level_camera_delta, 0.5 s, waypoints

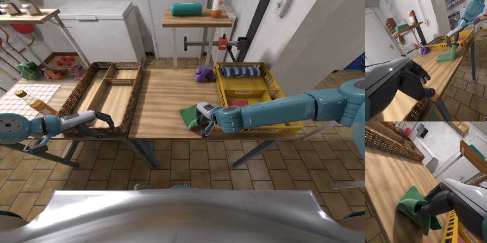R 82 485 332, -7 98 18, -39 -19 90, 2, tips 14 35 126, 20 52 126, 3 52 127. L -294 421 227, 40 92 -2, -50 20 -84, 25, tips 15 -27 124, 21 -67 126, 4 -67 126. Base. Head 0 57. Camera 583, 0 84 54, 100 0 0

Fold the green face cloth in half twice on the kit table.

R483494541474498489498t502522493i499488496m501493497 L500500500500499500499t500499500i500500500m500501500 B501500500
